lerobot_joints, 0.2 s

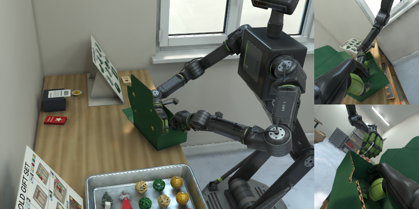R joints 45 20 -60 61 125 -53 -91, 500 37 826, 2 58 -81, 2 81 58, 38, tips 16 30 123, 20 94 125, 4 71 126, -12 72 121, -28 73 109. L joints 49 55 -68 108 101 -36 -44, 432 95 899, 10 -33 -94, -26 90 -35, 11, tips 16 -36 122, 21 -61 124, 4 -64 124, -12 -67 121, -27 -69 109. Torso joints 443. Base. Camera 806 1357 1791, -17 -85 -51, -98 19 2
{"right_j1.pos": 45.0, "right_j2.pos": 19.6, "right_j3.pos": -59.9, "right_j4.pos": 61.0, "right_j5.pos": 124.9, "right_j6.pos": -52.6, "right_j7.pos": -91.3, "right_grip.pos": 40, "right_thumb_x.pos": 15.8, "right_thumb_y.pos": 29.6, "right_thumb_z.pos": 123.3, "right_index_x.pos": 20.5, "right_index_y.pos": 94.3, "right_index_z.pos": 125.5, "right_middle_x.pos": 3.8, "right_middle_y.pos": 70.9, "right_middle_z.pos": 125.9, "right_ring_x.pos": -12.1, "right_ring_y.pos": 71.9, "right_ring_z.pos": 121.2, "right_little_x.pos": -27.6, "right_little_y.pos": 73.3, "right_little_z.pos": 109.3, "left_j1.pos": 49.3, "left_j2.pos": 54.6, "left_j3.pos": -67.5, "left_j4.pos": 107.7, "left_j5.pos": 100.7, "left_j6.pos": -36.4, "left_j7.pos": -44.1, "left_grip.pos": 12, "left_thumb_x.pos": 15.7, "left_thumb_y.pos": -36.4, "left_thumb_z.pos": 121.8, "left_index_x.pos": 21.0, "left_index_y.pos": -61.3, "left_index_z.pos": 123.7, "left_middle_x.pos": 3.8, "left_middle_y.pos": -63.7, "left_middle_z.pos": 124.4, "left_ring_x.pos": -12.2, "left_ring_y.pos": -67.4, "left_ring_z.pos": 121.3, "left_little_x.pos": -27.4, "left_little_y.pos": -69.0, "left_little_z.pos": 109.5, "t1.pos": 443.4, "forward.pos": 0.0, "left.pos": 0.0, "turn_left.pos": 0.0}

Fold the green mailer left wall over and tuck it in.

{"right_j1.pos": 44.7, "right_j2.pos": 19.3, "right_j3.pos": -60.1, "right_j4.pos": 60.4, "right_j5.pos": 124.6, "right_j6.pos": -52.5, "right_j7.pos": -91.7, "right_grip.pos": 68, "right_thumb_x.pos": 15.4, "right_thumb_y.pos": 7.9, "right_thumb_z.pos": 125.4, "right_index_x.pos": 21.0, "right_index_y.pos": 104.8, "right_index_z.pos": 123.1, "right_middle_x.pos": 3.8, "right_middle_y.pos": 70.9, "right_middle_z.pos": 125.8, "right_ring_x.pos": -12.1, "right_ring_y.pos": 71.9, "right_ring_z.pos": 121.1, "right_little_x.pos": -27.6, "right_little_y.pos": 73.2, "right_little_z.pos": 109.3, "left_j1.pos": 49.2, "left_j2.pos": 54.6, "left_j3.pos": -67.5, "left_j4.pos": 107.7, "left_j5.pos": 100.8, "left_j6.pos": -36.3, "left_j7.pos": -44.2, "left_grip.pos": 25, "left_thumb_x.pos": 14.6, "left_thumb_y.pos": -26.9, "left_thumb_z.pos": 124.2, "left_index_x.pos": 21.0, "left_index_y.pos": -66.5, "left_index_z.pos": 125.0, "left_middle_x.pos": 4.1, "left_middle_y.pos": -66.5, "left_middle_z.pos": 125.1, "left_ring_x.pos": -12.3, "left_ring_y.pos": -67.3, "left_ring_z.pos": 121.1, "left_little_x.pos": -27.3, "left_little_y.pos": -68.9, "left_little_z.pos": 109.5, "t1.pos": 443.2, "forward.pos": -0.1, "left.pos": 0.1, "turn_left.pos": 0.0}
